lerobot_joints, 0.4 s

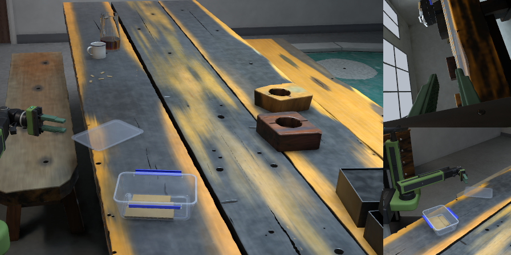R joints -35 82 91 110 0, 612 97 45, 26 -96 -2, 0 2 -100, 30. Torso joints 299. Camera -810 -1292 969, 79 44 -43, 51 -86 4
{"j1.pos": -34.8, "j2.pos": 82.2, "j3.pos": 90.9, "j4.pos": 109.6, "j5.pos": 0.4, "grip.pos": 27, "t1.pos": 298.5}

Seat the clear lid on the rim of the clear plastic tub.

{"j1.pos": -34.7, "j2.pos": 81.8, "j3.pos": 90.0, "j4.pos": 109.5, "j5.pos": 0.1, "grip.pos": 27, "t1.pos": 257.5}
